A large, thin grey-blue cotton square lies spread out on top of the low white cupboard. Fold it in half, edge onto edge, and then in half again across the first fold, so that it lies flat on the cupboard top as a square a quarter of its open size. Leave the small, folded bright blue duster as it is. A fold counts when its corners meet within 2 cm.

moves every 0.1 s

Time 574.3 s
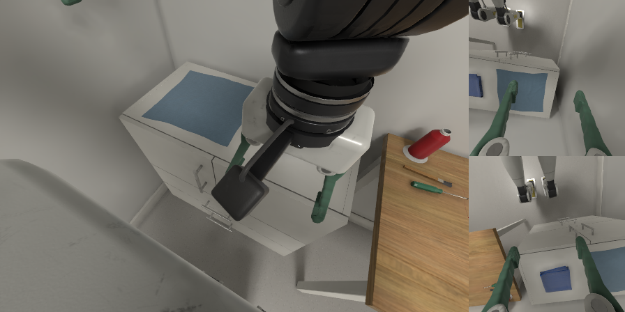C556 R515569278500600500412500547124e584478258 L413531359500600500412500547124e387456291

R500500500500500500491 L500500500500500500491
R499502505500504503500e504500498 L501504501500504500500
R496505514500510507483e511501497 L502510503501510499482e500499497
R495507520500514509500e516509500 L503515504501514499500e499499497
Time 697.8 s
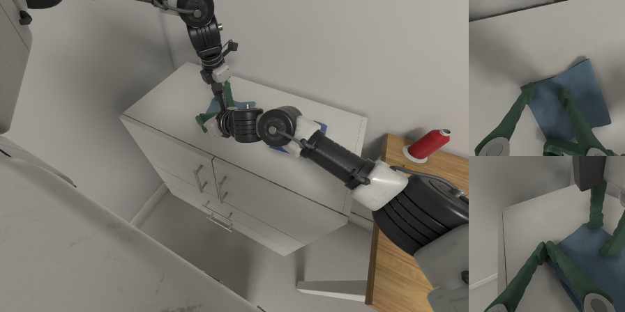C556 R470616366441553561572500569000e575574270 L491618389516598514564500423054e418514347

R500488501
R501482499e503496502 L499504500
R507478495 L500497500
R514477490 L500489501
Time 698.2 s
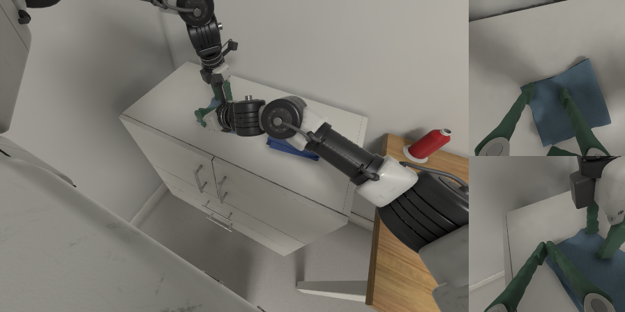C556 R471609365441553561572500569000e577572271 L491617389516598513564500423054e418514346

R519481485 L501476503e497492498
R520487483 L501470504e499488497
R513493490 L500480504
hold
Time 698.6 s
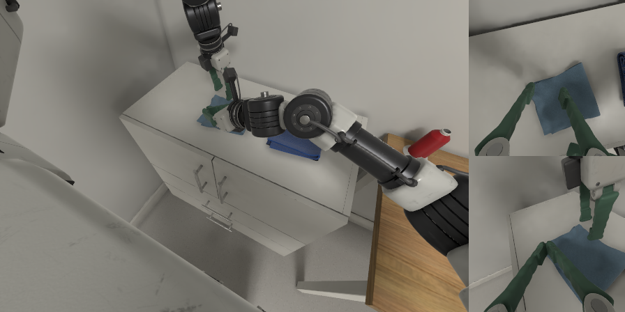C556 R479602359441553561572500569000e586571269 L491607391516598514564500423054e417509346

hold
hold
R512495483499503499516 L495499493499493500494
R524490466498506498533 L490498486499487501489
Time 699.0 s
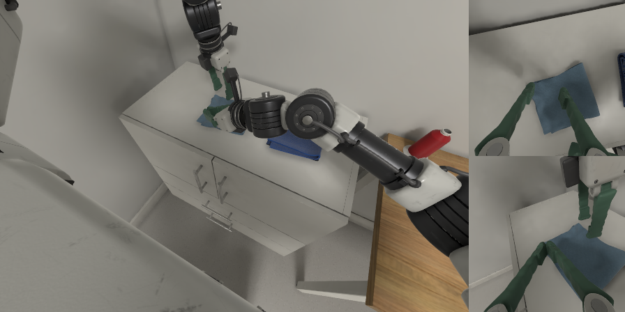C556 R481602356443554562573500568000e588571267 L490607389515598513567499426054e417509345

R526490463498507498500 L487498481499485501500
R522492468498507499540 L484500478499485501490
R520495472498506499500 L477502471498484501500e479501496
R518496474498505498526 L473504464498483501494e474503495
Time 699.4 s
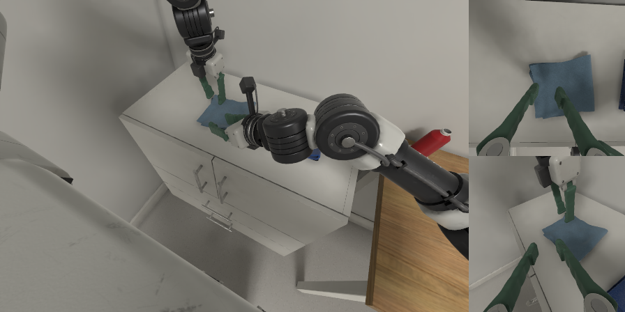C556 R491598342450556566580500560045e598572263 L482607379511598515583500444037e409509344

R516495477498504498500 L474505465498482501500e479505496
R514496481498503499512 L478507471498483501500e486500496
R510498485498502499500 L487513483498489501500e496499498
R508499490499501499504 L495518494498495501500e504506502
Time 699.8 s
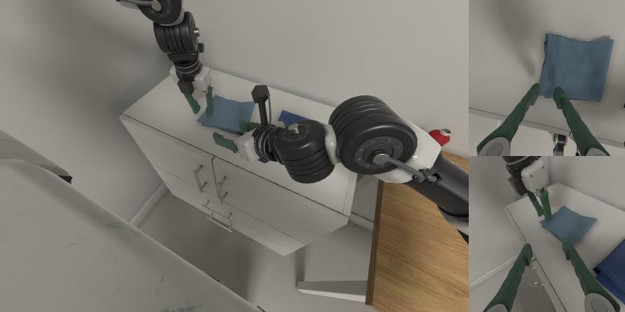C556 R497596333454558567583500556067e603570262 L473610367506599515594500465031e402509342

R505498495 L500518499
L501517500
L500514500
L500509500
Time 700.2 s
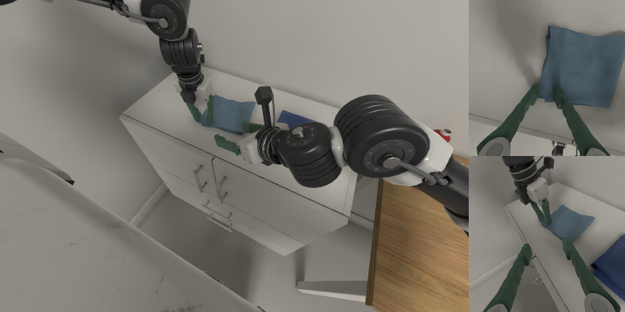C556 R498596331455559567583500556070e604570261 L473618367505599514594500466031e404513343

L500505500
R500501500
hold
hold
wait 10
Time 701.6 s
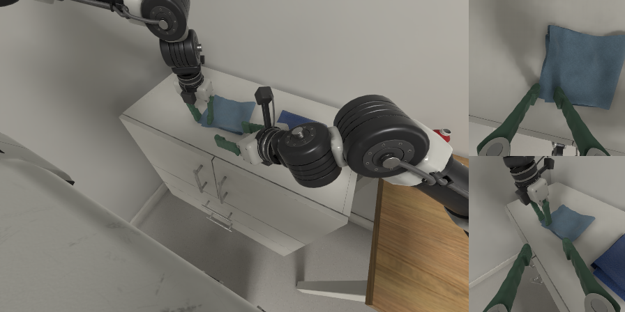C556 R498596331455559567583500556070e604570261 L473618367506599514594499466031e403513344

L499505500500500499500
L500505500500500498493
L501505499
L502505499499500499490
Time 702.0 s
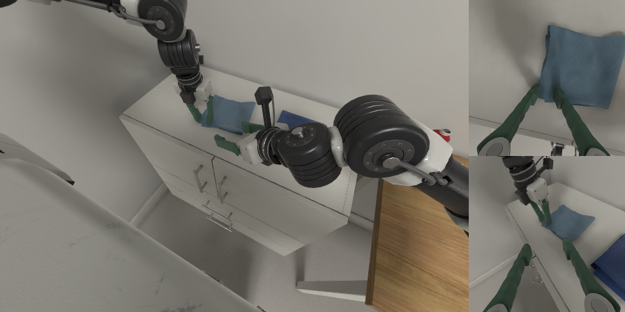C556 R498596331455559567583500556070e604570261 L474618367508599514594498466026e402513343

L503504499
L503504499500500500492
L503504498
L503503498
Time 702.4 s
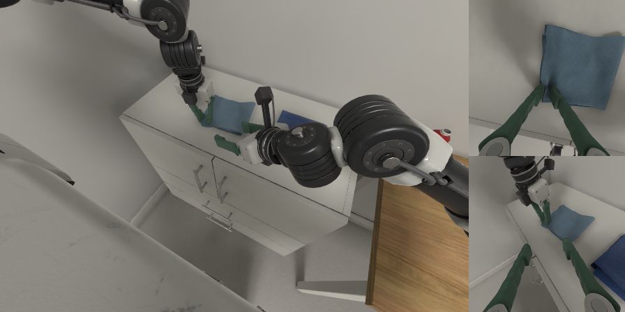C556 R498596331455559567583500556070e604570261 L475618367508599514594497466013e403513343

hold
hold
L500500500
L500496500500500500505
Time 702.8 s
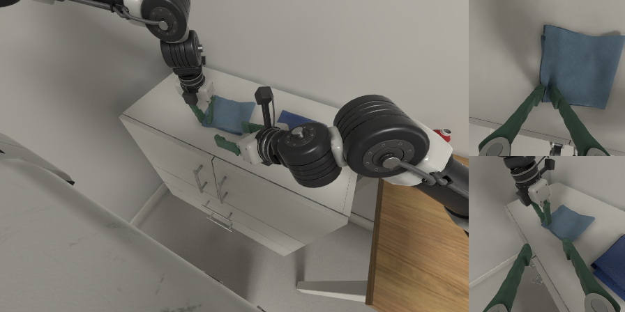C556 R498596331455559567583500556070e604570261 L475618366508599514594497466013e404513343

L499489500
L499481502500500500527
L504474510500500501500e505488498
L510473519501500503539e516487501
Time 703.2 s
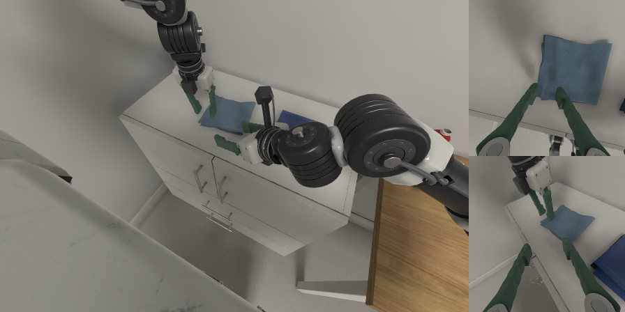C556 R498595331455559567583500556070e604569261 L476609369507599514594498466046e404509342

L512479526
L512486528
L506494518
L502498506
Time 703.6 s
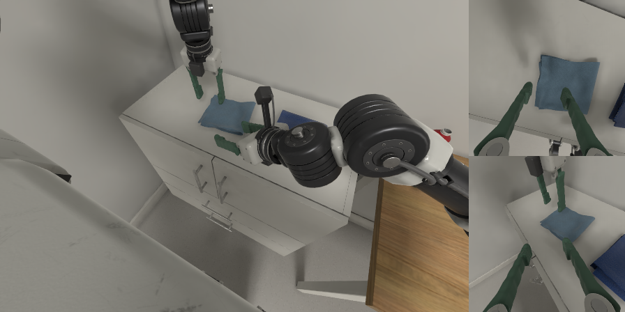C556 R498596331455559567583500556070e603569261 L480604378505599514594500466065e411505343

L500500501
hold
R501499499500501500511 L497499499500500500512
R505496492 L484490494
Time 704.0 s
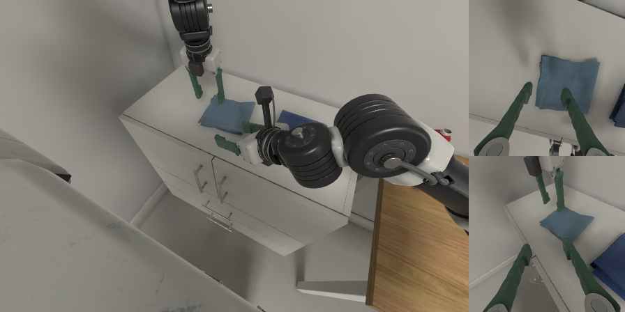C556 R498595331455559567583500555074e603569261 L478603378505599514594500466067e411505343

R510492483500500500520 L469481489500500500524e468485487
R512490479 L463477485e462477481
R513490480500500500510 L462477484500500500515e464478479
R513491481 L463478486e466477476
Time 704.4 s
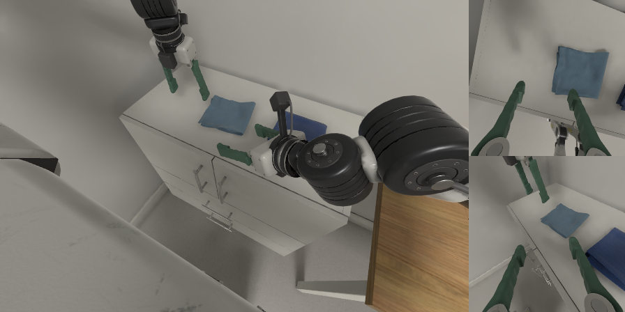C556 R504591322455558568583500555100e609566259 L463593372506599516594500466100e396498336

R512493483 L465480488e471477475
R507495489 L478487492e484485484
Le497493495
R501501501
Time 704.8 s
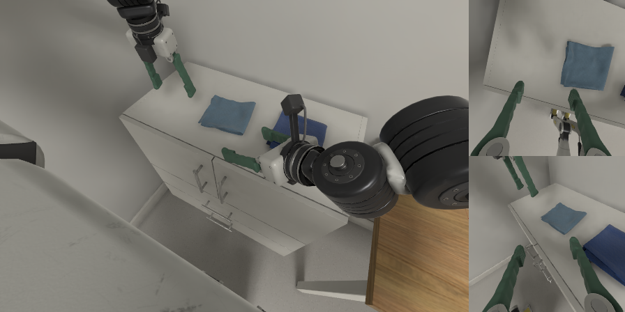C556 R507589318455558568583500556100e612563258 L455589369506599515594500466100e387491329

hold
R500500500
hold
hold
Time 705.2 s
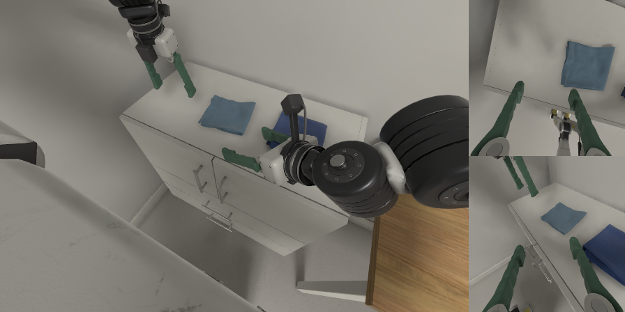C556 R507589318455559567583500556100e612563258 L455589369505599515594500466100e388491329

L500500500
hold
hold
hold
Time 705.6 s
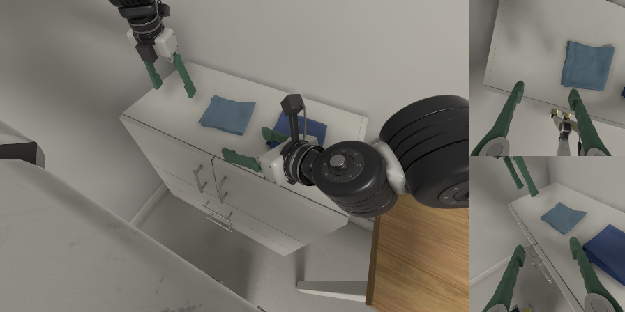C556 R507589318455559567583500556100e612563258 L455589369505599515594500466100e388491329

hold
hold
hold
hold
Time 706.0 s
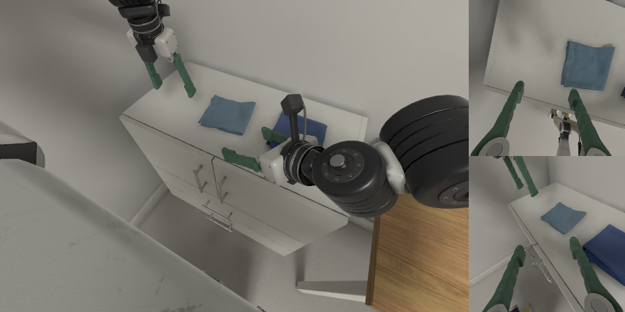C556 R507589318455559567583500556100e612563258 L455589369505599515594500466100e388491329

done
